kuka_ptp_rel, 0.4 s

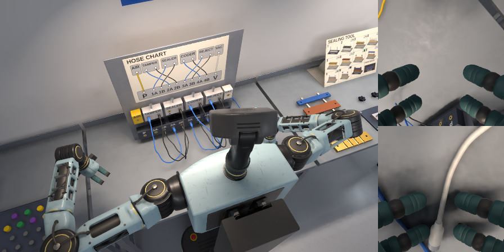R joints 86 84 -128 119 68 -55 -23, 313 -359 -8, -2 1 -100, 43 90 0, 24, tips 19 -20 109, 19 20 109, -19 20 108, -19 -19 108. L joints 75 110 -74 118 101 -83 -132, 330 461 221, 9 -12 -99, 76 65 -1, 40, tips 19 28 113, 19 -28 113, -19 -28 112, -19 28 112. Torso joints 789. Base. Camera -204 205 1115, 58 -16 -80, -32 -95 -4

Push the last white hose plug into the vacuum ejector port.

R: PTP_REL {A1 0.00, A2 0.06, A3 0.01, A4 0.03, A5 -0.01, A6 -0.01, A7 -0.03}
R: GRIP(23.2)
R: SET_thumb({thumb_x 0.0, thumb_y 3.1, thumb_z -0.4})
R: SET_index({index_x 0.0, index_y -2.5, index_z 0.1})
R: SET_middle({middle_x 0.0, middle_y -2.6, middle_z 0.3})
R: SET_ring({ring_x 0.0, ring_y 1.9, ring_z 0.0})
L: PTP_REL {A1 0.02, A2 0.04, A3 0.02, A4 0.05, A5 0.01, A6 -0.02, A7 0.02}
L: GRIP(40.5)
